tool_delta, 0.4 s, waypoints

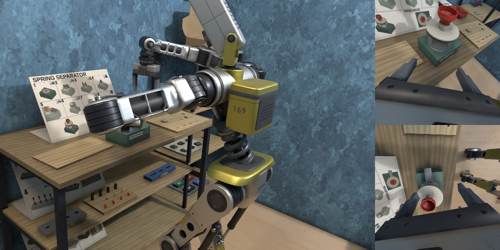R -165 343 1415, -1 100 0, 92 1 -39, 97. L -217 451 1220, -13 57 81, 99 0 16, 98. Base. Camera 573, 3 33 94, 100 -8 0

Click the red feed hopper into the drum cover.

R574555493499500478511 L500500500500500500500 B500500500
